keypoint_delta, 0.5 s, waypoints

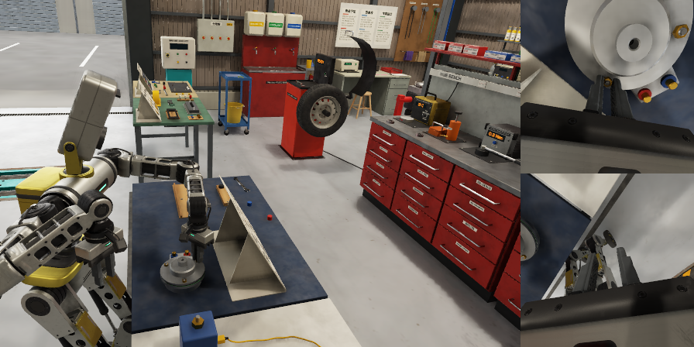R -358 654 758, 0 100 0, -39 0 -92, 29. L -168 816 1065, 0 100 0, -81 0 58, 12. Base. Camera 886, 3 41 91, 100 -6 0

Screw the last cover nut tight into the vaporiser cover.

R500500500 L500500499513500527486500473 B500500500
